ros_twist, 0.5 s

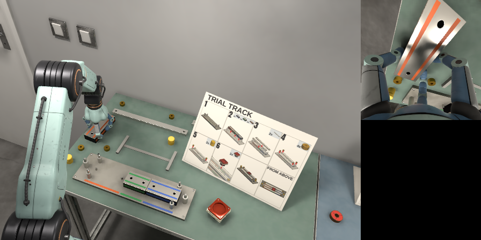R 537 200 21, 1 0 -100, -7 -100 0, 54, tips 0 -45 146, 22 20 144, -22 20 144. Base. Camera -196 -371 1011, 67 20 -71, 34 -94 6

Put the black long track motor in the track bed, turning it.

twist: {linear: {x: 0.000, y: 0.001, z: 0.020}, angular: {x: 0.00, y: 0.00, z: 0.00}}
gripper: {position: 0.039}
thumb: {thumb_x: 0.000, thumb_y: 0.000, thumb_z: 0.000}
index: {index_x: 0.007, index_y: -0.004, index_z: 0.001}
middle: {middle_x: -0.008, middle_y: -0.006, middle_z: 0.002}
cmd_vel: {linear: {x: 0.000, y: 0.000}, angular: {z: 0.000}}
